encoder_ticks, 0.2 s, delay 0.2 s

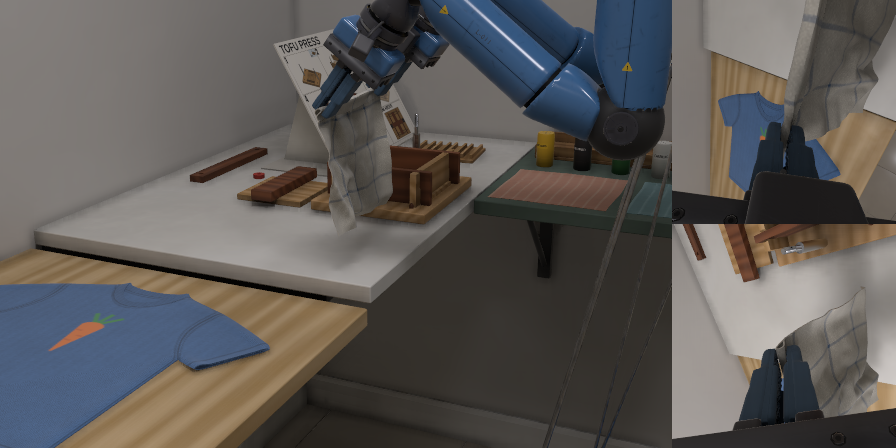R joints -46 10 116 -25 -98 -51, 478 60 254, 60 1 -80, -80 6 -60, 8. L joints 6 -7 137 3 -93 -94, 474 246 254, 60 1 -80, -80 -1 -60, 8. Torso joints 789. Base. Camera -119 1388 506, 43 -85 -32, -89 -45 -1
1525,2165,3371,1760,939,1470,8,2118,1969,3603,2084,994,976,8,789,0,0,2048

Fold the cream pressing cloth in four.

1470,2116,3423,1721,928,1505,8,2130,1890,3662,2094,1028,967,7,789,0,0,2048
